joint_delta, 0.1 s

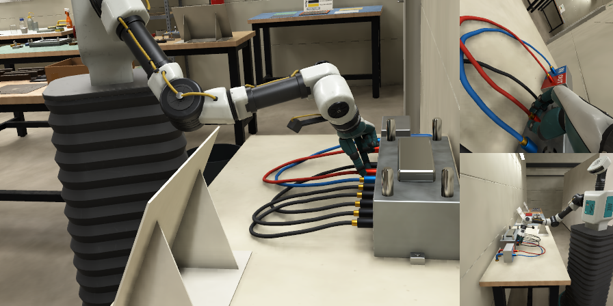R joints 22 38 77 67 -75 -84, 518 -425 57, 31 -14 -94, 38 92 -1, 11, tips 16 32 124, 24 56 125, 6 59 125, -10 42 56, -22 42 51. Torso joints 447. Base. Camera 56 -1669 521, 12 95 -29, 98 -15 -9

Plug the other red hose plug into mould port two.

R500500501500500501489t500504499i500504500m500503499r500498506l501499503 B500500500
